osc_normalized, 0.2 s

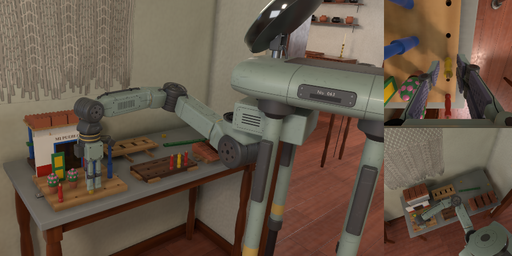R 635 248 43, 0 0 -100, -94 34 0, 30. Base. Camera -108 941 590, 45 -83 -33, -86 -50 7

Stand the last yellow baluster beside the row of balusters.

[0.002, 0.001, -0.013, 0.000, 0.000, 0.000, 0.49, 0.000, 0.000, 0.000]
